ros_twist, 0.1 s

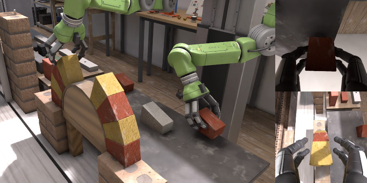R 605 -166 261, 1 -50 -87, -100 0 -1, 70, tips 18 -43 147, 18 43 147, -18 43 147, -18 -43 147. L 273 217 58, 0 60 -80, -100 3 2, 49, tips 18 32 146, 18 -33 146, -18 -33 146, -18 32 146. Base. Camera 958 645 550, -58 -69 -44, -77 64 3

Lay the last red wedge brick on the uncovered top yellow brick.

right_twist: {linear: {x: -0.024, y: -0.161, z: 0.091}, angular: {x: 0.56, y: 0.01, z: -0.17}}
right_gripper: {position: 0.070}
right_thumb: {thumb_x: 0.000, thumb_y: 0.000, thumb_z: 0.000}
right_index: {index_x: 0.000, index_y: 0.000, index_z: 0.000}
right_middle: {middle_x: 0.000, middle_y: 0.000, middle_z: 0.000}
right_ring: {ring_x: 0.000, ring_y: 0.000, ring_z: 0.000}
left_twist: {linear: {x: 0.121, y: -0.163, z: 0.115}, angular: {x: -0.28, y: 0.49, z: -0.76}}
left_gripper: {position: 0.035}
left_thumb: {thumb_x: 0.000, thumb_y: 0.000, thumb_z: 0.000}
left_index: {index_x: 0.000, index_y: 0.000, index_z: 0.000}
left_middle: {middle_x: 0.000, middle_y: 0.000, middle_z: 0.000}
left_ring: {ring_x: 0.000, ring_y: 0.000, ring_z: 0.000}
cmd_vel: {linear: {x: 0.000, y: 0.000}, angular: {z: 0.00}}
